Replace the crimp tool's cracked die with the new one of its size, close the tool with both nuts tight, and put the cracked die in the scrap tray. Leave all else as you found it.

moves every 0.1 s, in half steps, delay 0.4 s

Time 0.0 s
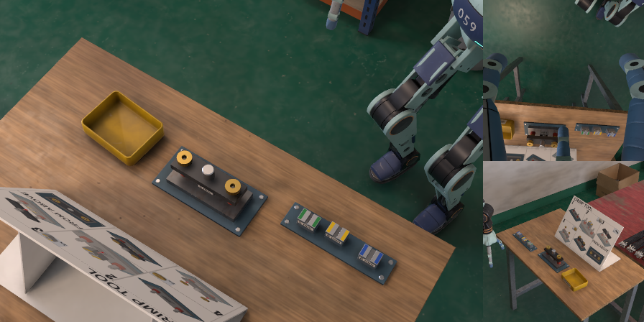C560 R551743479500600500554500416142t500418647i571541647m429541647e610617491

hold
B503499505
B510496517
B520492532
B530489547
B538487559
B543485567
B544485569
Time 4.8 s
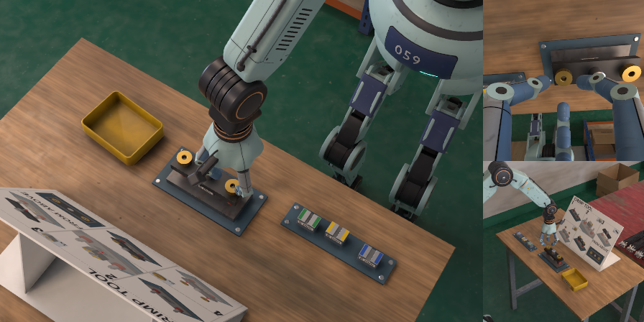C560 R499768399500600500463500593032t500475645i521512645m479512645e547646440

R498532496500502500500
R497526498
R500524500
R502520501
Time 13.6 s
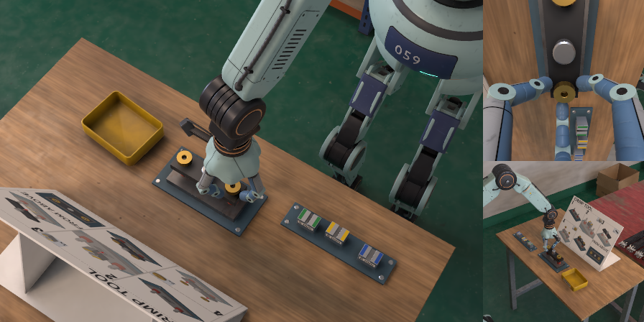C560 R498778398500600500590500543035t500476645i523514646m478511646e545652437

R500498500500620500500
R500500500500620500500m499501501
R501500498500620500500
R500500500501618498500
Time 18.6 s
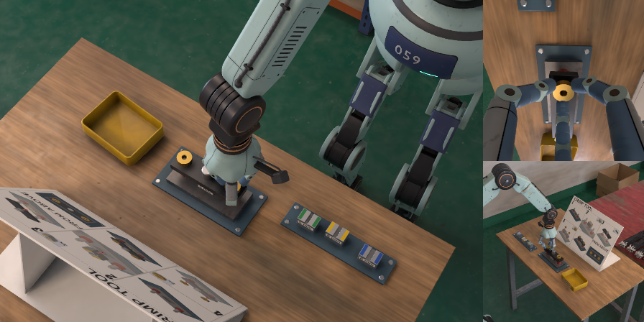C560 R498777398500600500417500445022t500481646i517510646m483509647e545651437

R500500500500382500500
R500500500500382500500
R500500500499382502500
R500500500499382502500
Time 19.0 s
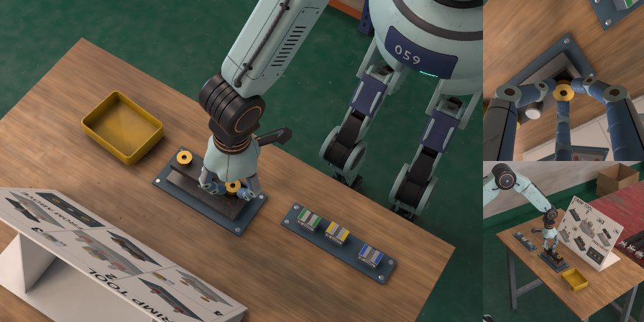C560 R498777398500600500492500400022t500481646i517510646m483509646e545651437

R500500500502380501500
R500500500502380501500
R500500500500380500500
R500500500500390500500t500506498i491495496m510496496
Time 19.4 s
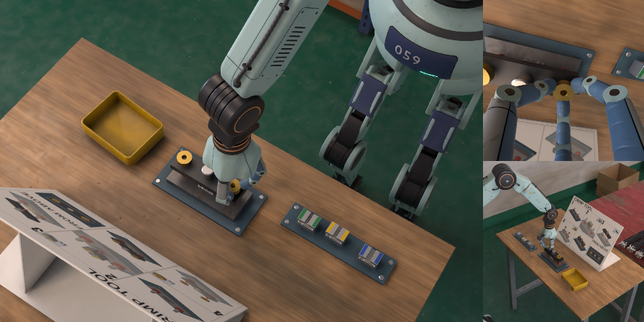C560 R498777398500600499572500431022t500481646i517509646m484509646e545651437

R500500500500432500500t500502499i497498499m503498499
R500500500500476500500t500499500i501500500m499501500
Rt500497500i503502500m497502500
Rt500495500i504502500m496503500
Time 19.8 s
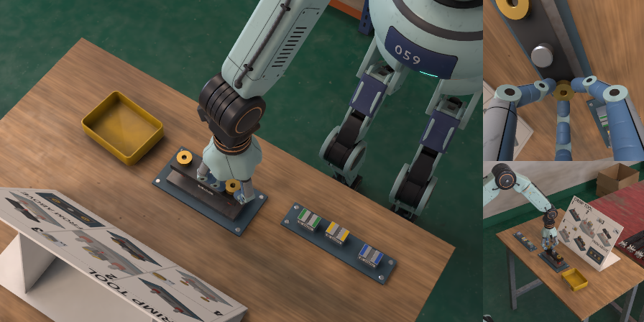C560 R498777398500600500599500514022t500481646i517509646m483509646e545651437

Rt500493500i506503500m495504500
Rt500496500i504502500m496503500
hold
hold
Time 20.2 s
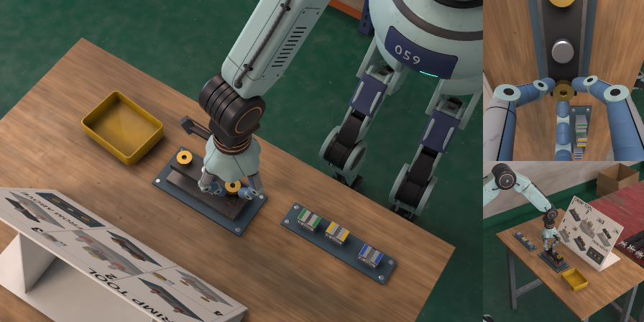C560 R498776398500600500590500543026t500479646i519510647m481510647e545651437

hold
R500492500500548500500
R502484501500598500500
R500488500500618500500
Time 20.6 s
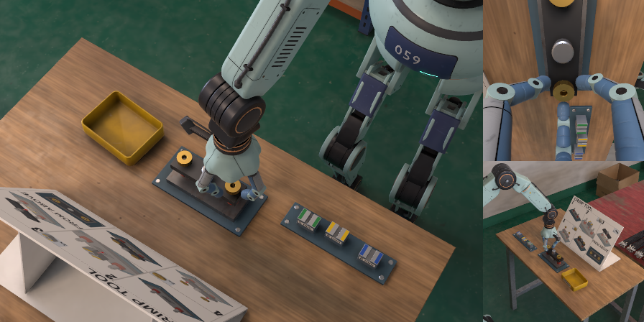C560 R498777398500600500590500543037t500473646i523513647m477514647e545651437

R500496500500620500500
R498500499500618500500
R498500499500618500500
R499500502500618500500
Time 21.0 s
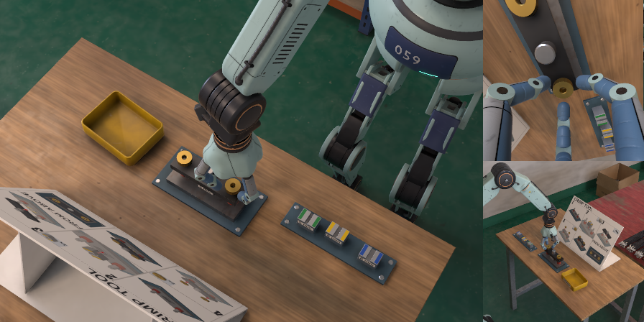C560 R499775399500600500600500497038t500473646i524513647m477514647e545650437

R499500502500618500500
R500500500500620500500
R500502500500620500500
R500502500500618500500
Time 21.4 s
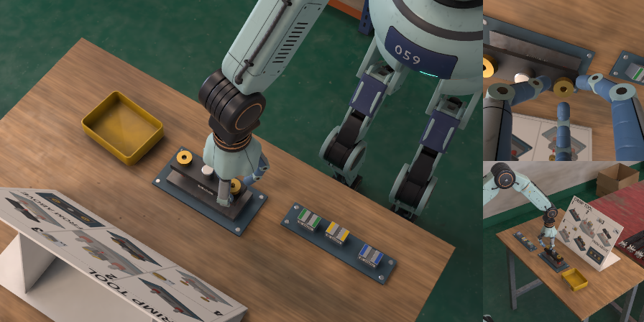C560 R498774398500600500561500421038t500473646i524513647m477514647e545650438

R500500500500620500500
R500500500500618500500
R500500500498618499500
R500500500498620499500
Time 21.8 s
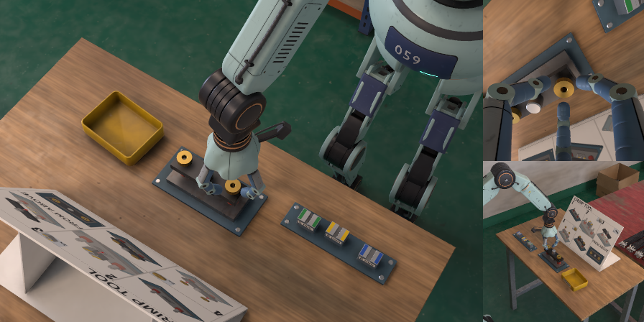C560 R498775399500600500475500403038t500473646i524513647m477514647e545650438

R500500500500618500500
R500500500500618500500
R500500500500620500500
R498500499500620500500
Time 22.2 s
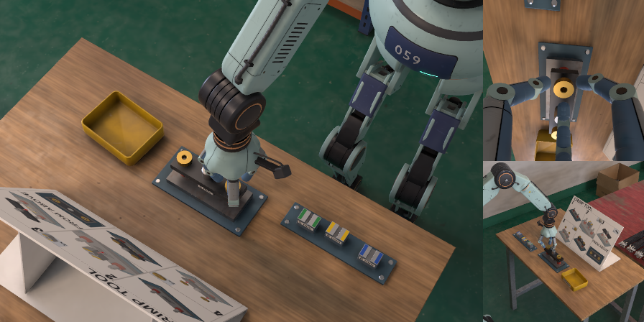C560 R498775398500600500409500458038t500473646i524513647m477514647e545650438

R498500499500618500500
R500500500500618500500
R503500499500620500500
R501500498500620500500
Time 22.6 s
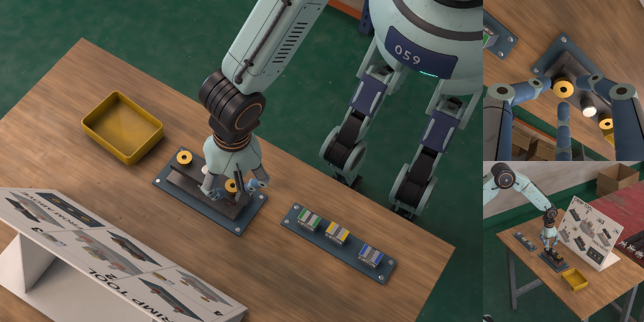C560 R498775399500600500411500545038t500473646i524513647m477514647e545650438

R500502500500618500500
R500508500500620500500
R500514500500610500500t500504500i496498500m504497500
R500512500500570500500
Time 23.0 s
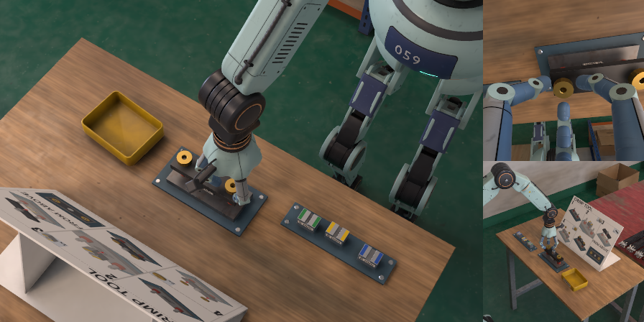C560 R498775398500600500478500598038t500473646i524513647m477514647e545650438

R500506500500526500500t500504500i496498500m504497500
Rt500504500i496498500m505498500
Rt500504500i496498500m504498500
Rt500504500i496498500m505498500
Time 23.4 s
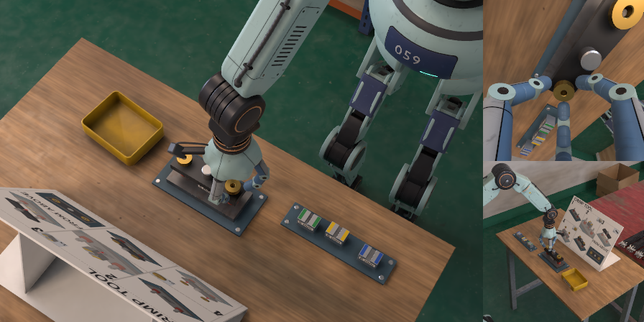C560 R498777398500600499557500582034t500475646i522512647m478513647e545651437

Rt500504501i499500500m500500499
Rt500502499i495498498m505497498
Rt500506497i490495495m510494495
Rt500507496i488493494m513493494
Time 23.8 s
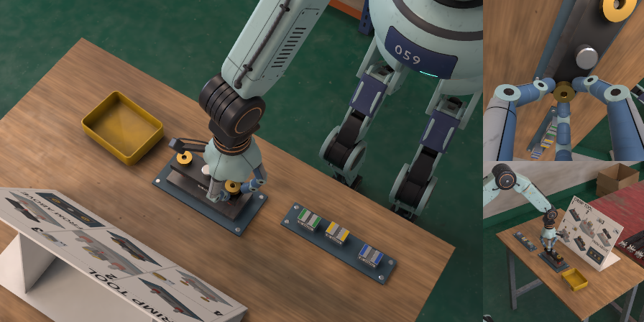C560 R498777398500600499561500579025t500480646i518510647m482510647e545651437

R500500500500492500500t500505497i491495495m510495495
R500500500500450500500i492495496
R500498500500406500500m509495496
R500498500500386500500t500506498i492495496m510495496
R500498500500382500500t500507497i490495495m511495495
R500500500500380500500t500508496i491492495m512495494
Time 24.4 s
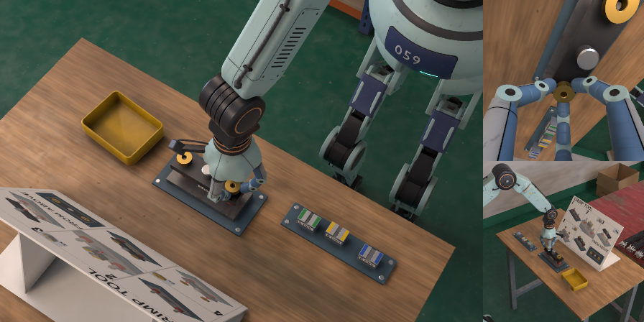C560 R498777398500600500555500584023t500481646i517510646m483510646e545652437

R500500500500380500500t500509496m513495494
R500500500500382500500i490492495m514494494
R500498500500380500500m513494494
R499500502500382500500
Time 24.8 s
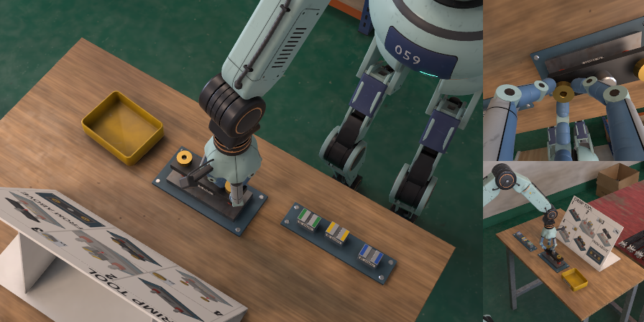C560 R498777398500600500474500596023t500481646i516510646m482509647e545651437

R499500502500380500500i489493494
R500500500500382500500
R498500499500380500500
R498500499500380500500
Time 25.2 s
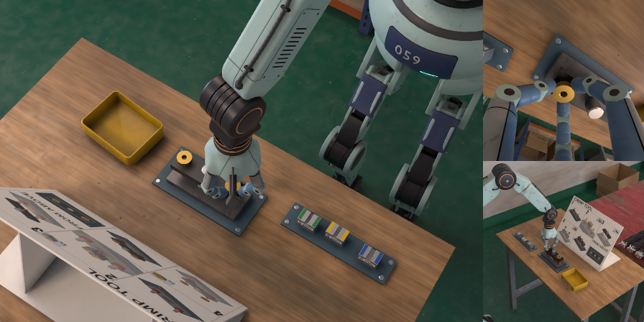C560 R498777398500600500408500540023t500481646i517509646m483509646e545651437

R500500500500382500500
R500502500500382500500
R500500500500380500500
R500500500500380500500
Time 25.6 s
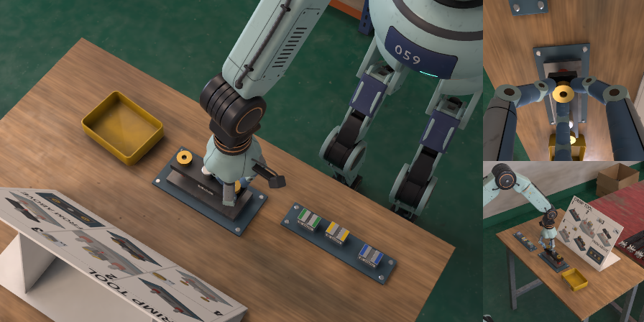C560 R498777398500600500412500453022t500480646i517509646m483508646e545651437

R499500502500382500500
R499500502500380500500
R500500500502382501500
R500500500502382501500
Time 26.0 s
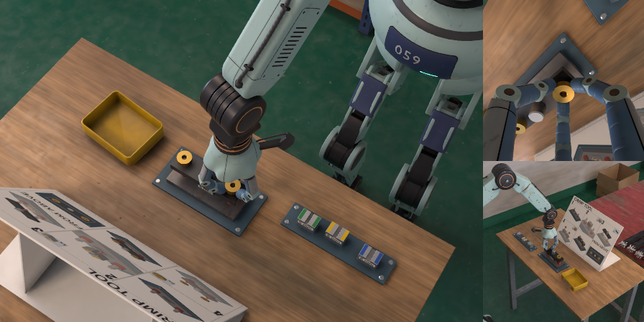C560 R498777398500600500481500402022t500481646i517509646m483509646e545651437

R500500500500382500500
R500500500500380500500
R500500500500380500500
R500500500500380500500
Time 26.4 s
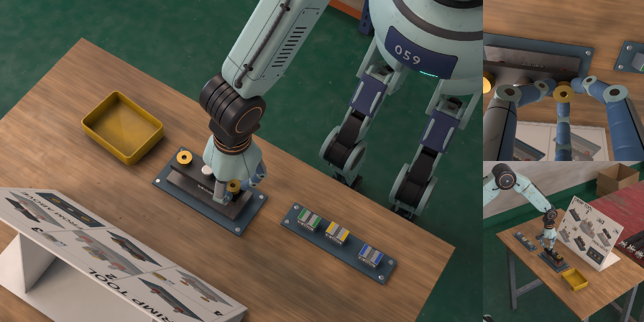C560 R498777398500600500564500423022t500481646i517509646m483510646e545651437

R497502501500390500500t500507497i491495496m509495496
R498502499500430500500t500502499i497498499m503498499
R500500500500474500500t500499500i501500500m499500500
Rt500496500i503501500m498502500
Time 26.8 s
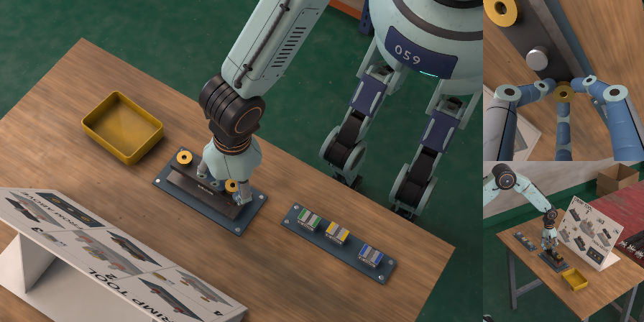C560 R498777398500600500600500502022t500481646i517509646m483510646e545651437

Rt500495500i505502500m496503500
Rt500493501i506503500m495504500
Rt500496501i504503500
Rm498501500
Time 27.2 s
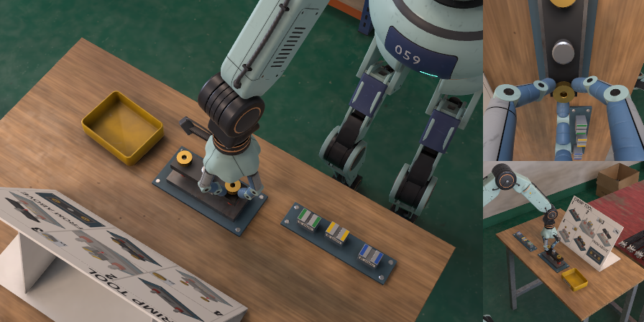C560 R498777399500600500590500543025t500480646i518510646m481510647e544652437

hold
hold
R500492500500550500500
R500484500500600500500
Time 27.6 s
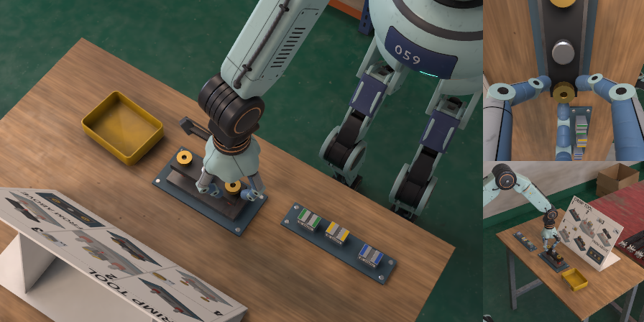C560 R498777398500600500590500543037t500473647i523513646m477514647e544652437

R500488500500616500500
R500496500500618500500
R500500500500618500500
R500500500500620500500
R500500500500620500500
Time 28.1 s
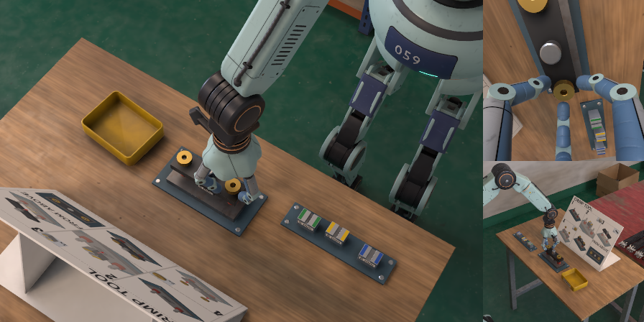C560 R498775398500600500600500508038t500473647i523514646m477513647e545650437

R500500500500618500500
R500500500500618500500
R498498499500618500500
R500498500500618500500
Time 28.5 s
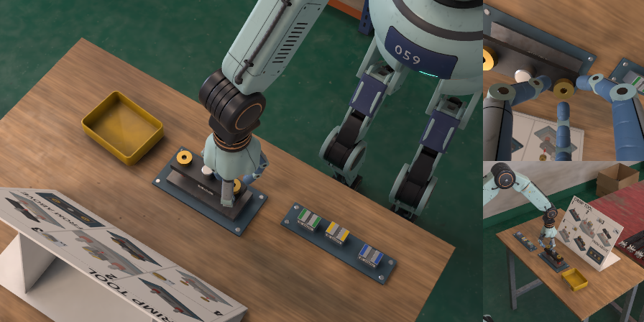C560 R498775398500600500569500428038t500473647i523514646m477513647e545650438

R500500500498620499500
R500502500498620499500
R500502500500618500500
R500500500500618500500
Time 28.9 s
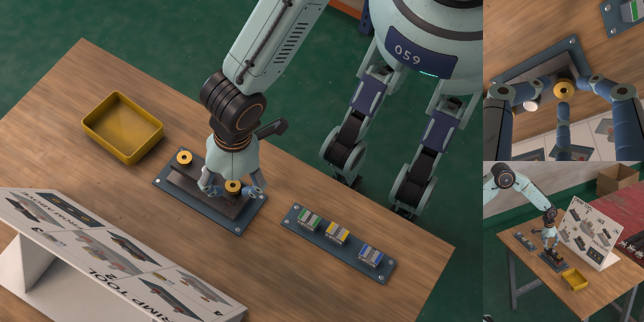C560 R498775398499600500487500401038t500473647i523514646m477513647e545650438

R500498500500620500500
R500498500498620499500
R500500500498618499500
R500502500500620500500
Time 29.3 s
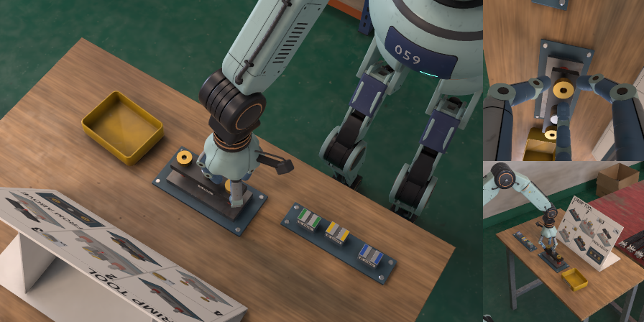C560 R498775398500600500415500448038t500473647i523514646m477513647e545650438

R500502500500618500500
R500500500500620500500
R500498500500618500500
R498500499500620500500
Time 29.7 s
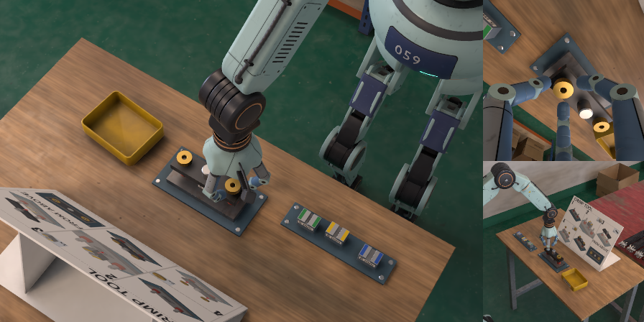C560 R498775398500600500406500535038t500473647i523514646m477513647e545650438

R500502500500618500500
R500508500500618500500
R500514500500612500500t500505500i496498500m505497500
R500512500500570500500
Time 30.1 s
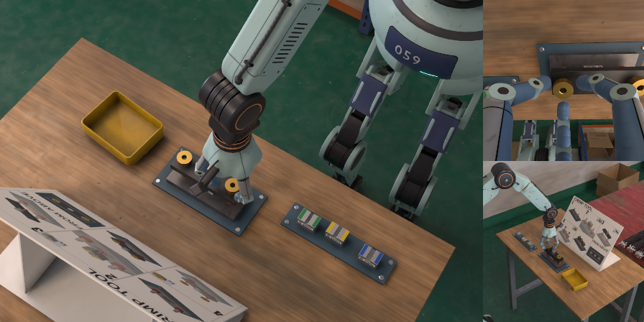C560 R498775399500600500468500595038t500473647i523514646m477513647e545650438

R500506500500524500500t500505500
Rt500505500i496498500m505497500
Rt500505500i496498500m505497500
Rt500505500i496498500m501500500
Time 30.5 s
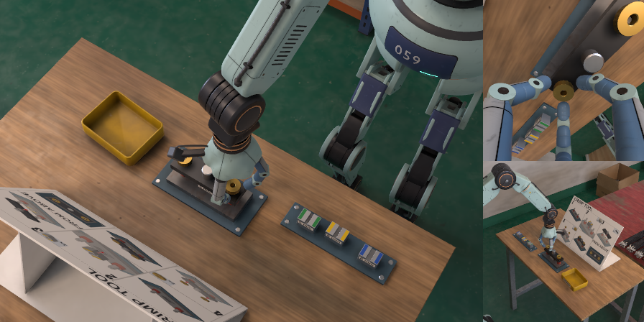C560 R498776398500600500552500585036t500474647i523514646m477513647e545651437

R499500502500492500500t500500499i496497500m500500499
R499500502500450500500t500504498i496497498m507496497
R502500501500406500500t500508496i493495496m512493495
R503500499500386500500t500509496i493495495m514493494
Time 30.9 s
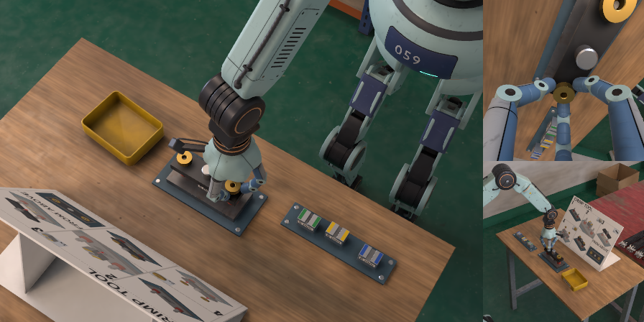C560 R498777398500600500561500579025t500480647i518511646m482510647e545652437

R501500498500382500500t500510496i492494495
R500500500500380500500t500509496i494493496m511495495
R500500500500380500500t500509496i491493495m512494494
R500500500500380500500t500510496i490493495m513493494
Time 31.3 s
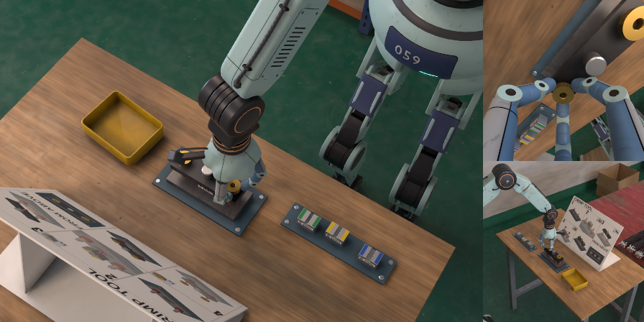C560 R498777399500600500529500596024t500480647i517510646m482509647e545651437

R500498500500380500500t500511495i489493494m514493493
R499498502500380500500
R499498502500380500500
R500498500500380500500
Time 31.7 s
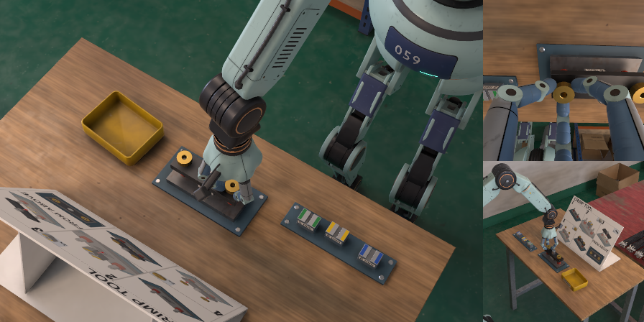C560 R498777398500600500444500583023t500481646i517510646m483509647e545651437

R500500500500382500500
R498498499500380500500
R497498501500380500500
R497500501500380500500
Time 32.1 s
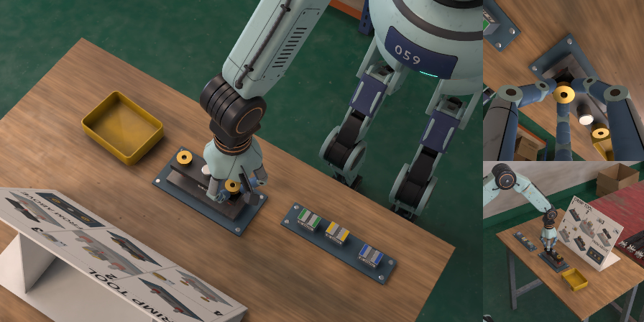C560 R498777398500600500400500507022t500481646i517510646m483509647e545651437

R500498500500380500500
R500498500500380500500
R500500500500380500500
R498500499500380500500
